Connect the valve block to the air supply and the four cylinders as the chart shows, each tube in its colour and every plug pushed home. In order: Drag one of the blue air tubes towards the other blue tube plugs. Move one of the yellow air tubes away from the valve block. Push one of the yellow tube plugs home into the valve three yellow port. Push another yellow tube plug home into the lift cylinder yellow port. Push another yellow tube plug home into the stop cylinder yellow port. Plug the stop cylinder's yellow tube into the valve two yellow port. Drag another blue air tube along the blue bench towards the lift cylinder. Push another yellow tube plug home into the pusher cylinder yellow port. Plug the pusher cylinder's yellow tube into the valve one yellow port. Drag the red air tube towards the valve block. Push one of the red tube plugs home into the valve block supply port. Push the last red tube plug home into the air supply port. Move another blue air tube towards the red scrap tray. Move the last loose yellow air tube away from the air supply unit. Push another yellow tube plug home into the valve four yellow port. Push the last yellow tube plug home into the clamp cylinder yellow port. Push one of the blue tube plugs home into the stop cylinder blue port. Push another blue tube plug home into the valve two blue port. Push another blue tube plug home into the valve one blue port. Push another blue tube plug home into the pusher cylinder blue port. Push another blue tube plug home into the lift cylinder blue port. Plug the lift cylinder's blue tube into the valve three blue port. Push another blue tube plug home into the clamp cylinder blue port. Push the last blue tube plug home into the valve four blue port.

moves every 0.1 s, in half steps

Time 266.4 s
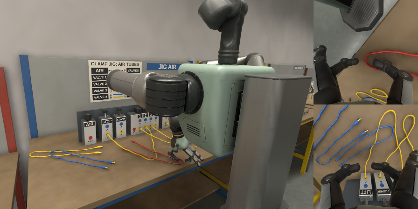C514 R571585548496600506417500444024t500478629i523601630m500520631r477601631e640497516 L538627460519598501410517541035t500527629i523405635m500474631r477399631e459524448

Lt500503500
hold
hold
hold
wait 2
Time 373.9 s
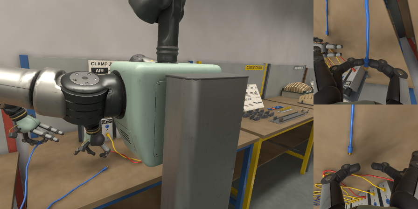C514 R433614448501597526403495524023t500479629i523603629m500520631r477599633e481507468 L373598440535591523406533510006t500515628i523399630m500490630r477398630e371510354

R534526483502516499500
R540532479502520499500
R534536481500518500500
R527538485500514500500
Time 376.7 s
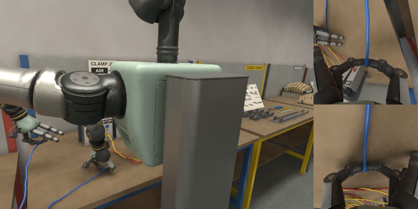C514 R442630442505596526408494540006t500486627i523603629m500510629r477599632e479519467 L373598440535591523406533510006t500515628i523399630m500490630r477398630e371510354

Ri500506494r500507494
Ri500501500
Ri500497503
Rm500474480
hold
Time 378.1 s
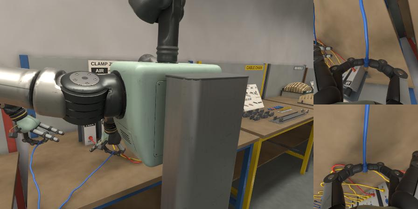C514 R450614453497596527404490525006t500486627i523603628m500510629r477604628e493505483 L373598440535591523406533510006t500515628i523399630m500490630r477398630e371510354

R562472583501474504500 L531500526499488496500
R562472583502474506500e600466565 L552500546497482497500
R564474585502476506500e614468563 L568502562497480497500
R564474585500476506500e631480562 L577502570499480496500
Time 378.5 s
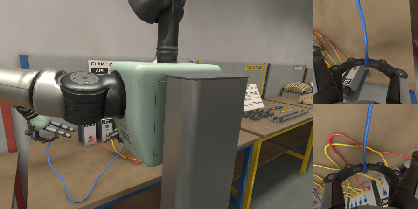C514 R463609471488595527401486506006t500486627i523603628m500510629r477604628e515497498 L381598448534591525406535500006t500515628i523399630m500490630r477398630e371511360

R565474586500474506500e645486555 L580502573499478496500
R564474583499476509500e658492542 L577500572501478496500
R564472583499476511500e673506531 L577502572501480496500
R563472585498474513500e687518514 L577502572500480494500
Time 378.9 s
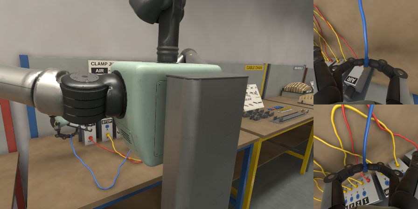C514 R477603490477595523403480488006t500486627i523603628m500510629r477604628e550496507 L397599464533590529409538485006t500515628i523399630m500490630r477398630e372512372

R563474585496474514500e683528495 L578502574501480491500
R562474583497474516500e680548479 L577502572503478491500
R563472585497474516500e661560466 L577502572503478491500
R562474583496476514500e628558460 L577500570503480489500
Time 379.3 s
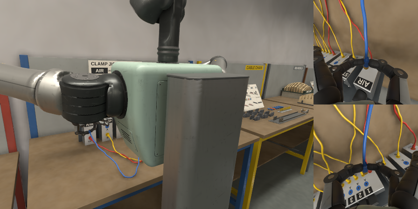C514 R491597511461591513411467468006t500486627i523603628m500510629r477604628e589505503 L416600483533587536416544469006t500515628i523399630m500490630r477398630e375515386

R559474580494476514500e594548460 L575502571505480488500
R553476574493476513500e569536468 L573506571505480488500
R544480560495480510500e538520480 L564508570505480490500
R529488539496484508500e518508490 L545516563506482492500
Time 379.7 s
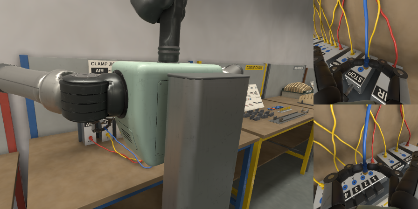C514 R503592527451587502421457456006t500486627i523603628m500510629r477604628e605513496 L432601499534584543426552458006t500515628i523399630m500490630r477398630e380519400

R515492520497486505500e506500498 L525524553504486492500
R504494507499492503500 L503524537503492495500
L490520522
L490512507502498499500
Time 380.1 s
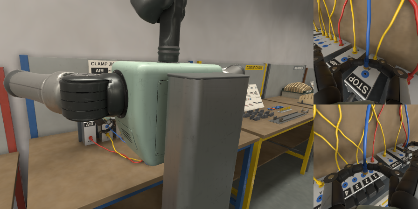C514 R505591530449586497426454451006t500486627i523603628m500510629r477604628e606514495 L435607509534582546431555454006t500515628i523399630m500490630r477398630e384524407

hold
hold
hold
hold
hold
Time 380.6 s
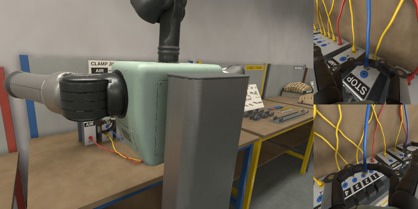C514 R505591530449586497426454451006t500486627i523603628m500510629r477604628e606514495 L434607509534581547431556454006t500515628i523399630m500490630r477398630e384525407

hold
R499496496 L499498496
R496496495 L496498495
hold
hold
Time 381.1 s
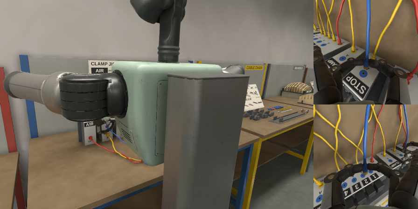C514 R505591530449586497426454451006t500486627i523603628m500510629r477604628e606513495 L434607509534581547431556454006t500515628i523399630m500490630r477398630e384525407

L501498496
hold
L500498500499502498500
L498496507494508495500
L497494511492510494500
L492494515
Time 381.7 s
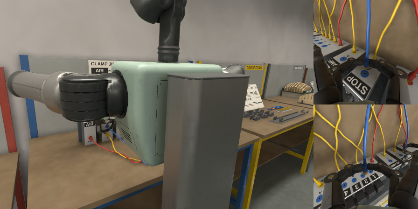C514 R505591530449586497426454451006t500486627i523603628m500510629r477604628e606513495 L434607510538582542430556455006t500515628i523399630m500490630r477398630e386524409

L488496516
L486496515
L491498511
L494500506
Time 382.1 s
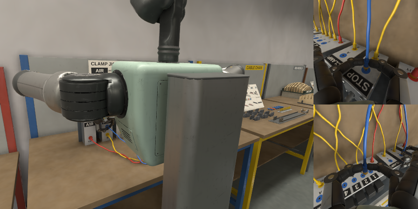C514 R505591530449586497426454451006t500486627i523603628m500510629r477604628e606513495 L432606514539582542430556455006t500515628i523399630m500490630r477398630e388524412

L493500504
hold
hold
L495498504
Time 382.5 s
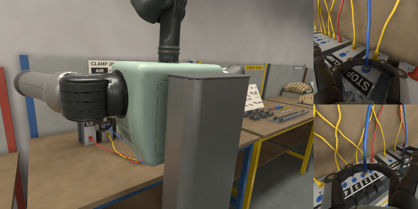C514 R505591530449586497426454451006t500486627i523603628m500510629r477604628e606513495 L431607515539582542430556455006t500515628i523399630m500490630r477398630e388525413

L492498507
L490498509
L489498512
L487498512
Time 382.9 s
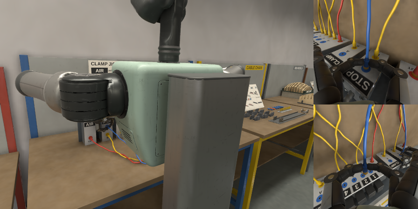C514 R505591529449586497426454451006t500486627i523603628m500510629r477604628e606513495 L431607515539582541430556455006t500515628i523399630m500490630r477398630e389525414

L488498514
L487496512
hold
hold
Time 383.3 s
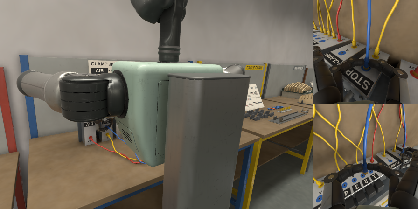C514 R505591529449586497426454451006t500486627i523603628m500510629r477604628e606513495 L430607516539582541430556455006t500515627i523399630m500490630r477398630e389525414

hold
R487510512498498501500 L491496505t500489494m500519488
R474522531495498504500 L493496504t500496498m500507497r500499500
R461536550489498506500 L493496504t500501500m500501500
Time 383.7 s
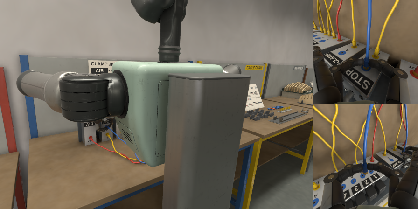C514 R501594534447585494427451452006t500486627i523603628m500510629r477604628e602513498 L430607516539582542430556455007t500515628i523399630m500490630r477398630e389525414

R455542558488496508500 L494496502m500499500
R457546556490498509500 Lt500501500r500500501
R466542544494500506500 Lm500500499r500499500
R476532531 Lt500503500m500498499
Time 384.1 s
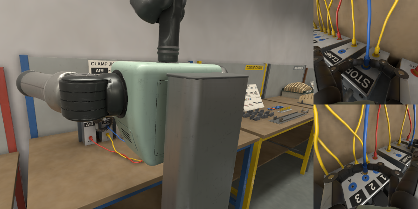C514 R493604546444582487430445455006t500486627i523603628m500510629r477604628e588516505 L429607517539582542430556455010t500517628i523399630m500488630r477397629e389525414

R485520517501500502500 L501494491t500508500m500492499
R494510506 L498484482t500509501i500499499m500490500
R498502501 L493470473499500504500t500506501m500493501e487478485
Re490494503 L491454465497496518500t500501501e491450486
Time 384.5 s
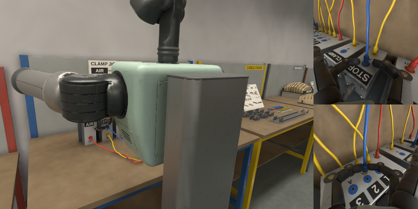C514 R491607548443581487431444454006t500486627i523603628m500510629r477604628e585518507 L429604514537583542430555455025t500523628i523398630m500480630r477398629e387522411

L492442461493492532500
L495442466490492543500t500498500
L498452475491492551500
L499460484492492549500
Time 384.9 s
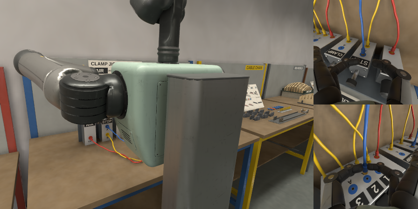C514 R491607548443581488431444454006t500486627i523603628m500510629r477604628e584517507 L427591507504592538419526447025t500522628i523398629m500480631r477397629e390507413

L498466486492494542500
L496478487493496532500
L497486490496498522500
L498492494497500511500
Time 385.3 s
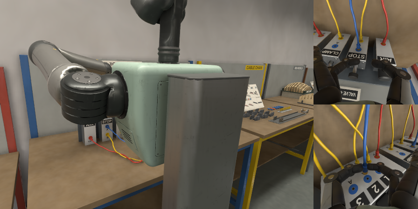C514 R491607548443581488431444454006t500486627i523603628m500510629r477604628e584517507 L425587505484592535417507445025t500522628i523398629m500480631r477397629e399499420

hold
hold
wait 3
R501498497
L501498497
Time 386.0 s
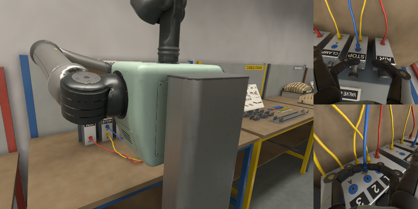C514 R491607548443581488431444454006t500486627i523603628m500510629r477604628e584517507 L425587505484593534417506445025t500522628i523398629m500480631r477397629e400498420

hold
L501498496
hold
R499496498500498500500
R496494501500494500500
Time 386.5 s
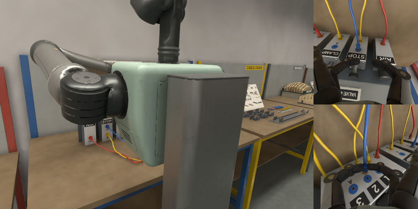C514 R491607548443581487431444454006t500486627i523603628m500510629r477604628e584517507 L426587505484593534417506445025t500522628i523398629m500480631r477397629e400498420

R491490505498490501500
R488492508
R487496511500496500500
R491498511
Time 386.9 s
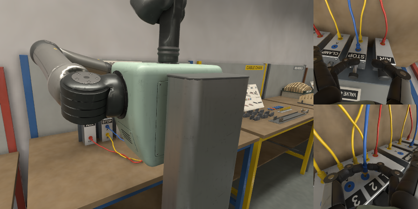C514 R489606550443581484433444451006t500486627i523603628m500510629r477604628e580517508 L426587505484593534417506445025t500522628i523398629m500480631r477397629e400498420

R492498509
R494498506
R495498506
hold
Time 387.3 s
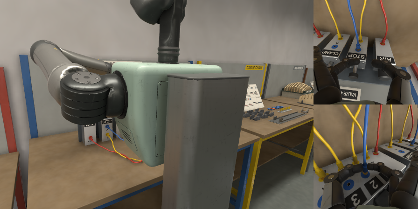C514 R488606552444581483434444451006t500486627i523603628m500510629r477604628e577517509 L426587505484593534417506445025t500522628i523398629m500480631r477397629e400498420

R498496501
hold
L499500498
hold
R495496504502502499500
R494496506
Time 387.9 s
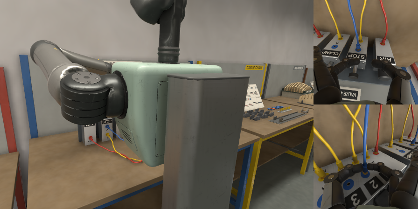C514 R487606553444581484433444451006t500486627i523603628m500510629r477604628e576517509 L426587505484593534417506445025t500522628i523398629m500480631r477397629e400498420

R492496509
R491496511
R490496514
R490494514
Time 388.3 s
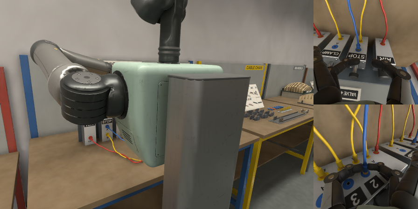C514 R487606554444581484433444451006t500486627i523603628m500510629r477604628e575517510 L426587505484592534417506445025t500522628i523398629m500480631r477397629e400498421

hold
hold
hold
R492494509
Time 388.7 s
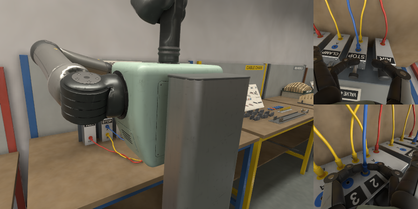C514 R487606554444581484433444451006t500486627i523603628m500510629r477604628e574517510 L426587505484593534417506445025t500522628i523398629m500480631r477397629e400498421

R491494511
hold
hold
hold
R492494509t500509495m500485491 L513502500500512500500
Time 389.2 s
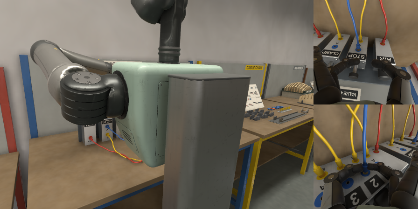C514 R486606554444581484433444451006t500486627i523603628m500510629r477604628e574518510 L426587505484592534417506445025t500522628i523398629m500480631r477397629e400498421

R494494508t500500501m500499500 L530504501497526499500e506496505
R495494506t500499500 L556508505495540497500e512498511
Rm500499500 L580512508495552497500e521502521
R497496499t500499499m500500499 L597514507493560498500
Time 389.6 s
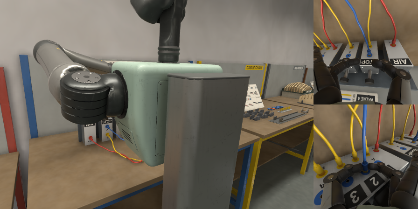C514 R486606555444581484433444451010t500484628i523603628m500511630r477604628e574517510 L438589507495594535405506470025t500522628i523398629m500480631r477397629e403498423

R499496496 L605512507494564500500
Rt500495499m500505499 L605512507494564500500
R501494496t500492501m500509500r500499501 L594512506492558501500
R510482493499502498500t500492501m500509500 L579510504494550500500
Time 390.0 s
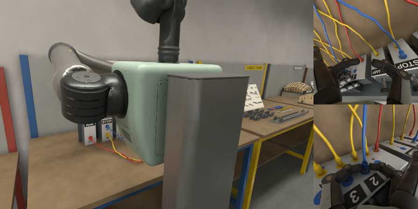C514 R486606555444581484433444451017t500481627i523603628m500515629r477604628e574517510 L460592509509596527402505517025t500522628i523398629m500480631r477397629e412499430

R526466490501502496500t500497501m500505501 L562508504496542501500
R550452474507500487500t500500501 L540504500498530501500e535498518
R572444456510498480500 L525500498498520501500
R586446439514498470500e562464472 L510498497500510500500
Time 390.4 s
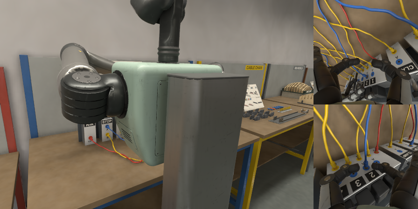C514 R496597550450586488429452449025t500477628i523603628m500520630r477603629e585510506 L470594510515596522408505540025t500522628i523398629m500480631r477397629e420499434

R590452427517500461500 L501498496
R588458426518500459500
R585462429516500459500
R576466436514500464500 L499500498500500500500
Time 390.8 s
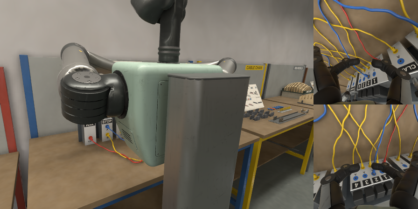C514 R516588535476597501419480445024t500478629i523603628m500520630r477603629e597505499 L471594509515596522409505541025t500522628i523398629m500480631r477397629e419499434

R565472446511502469500e512472486
R545480463507502477500e496470493
R526486477505500482500
R512494486503500489500
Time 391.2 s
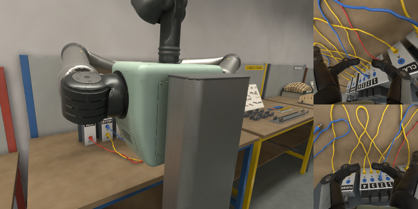C514 R526584528492599507417497445024t500478629i523603628m500520630r477603629e599500497 L471594510515596522409505541025t500522628i523398629m500480631r477397629e420499434

hold
hold
hold
hold
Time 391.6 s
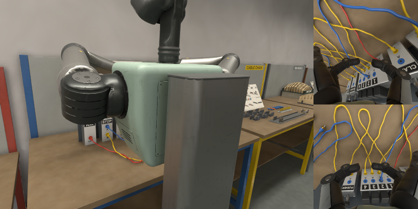C514 R527584527495600508417500445024t500478629i523603628m500520630r477603629e598499497 L471594510515596522409505541025t500522628i523398629m500480631r477397629e420499434

B500497500
B500492500
B500486500
B501479500
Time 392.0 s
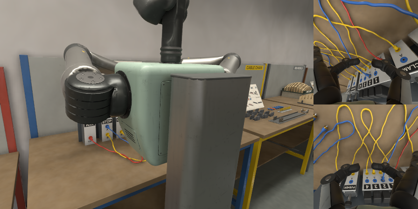C514 R530583529495600508417500445024t500478629i523603628m500520630r477603629e601499499 L474594512515596522409505541025t500522628i523398629m500480631r477397629e422499436

B501473500
B501468500
B500463500
B501458500
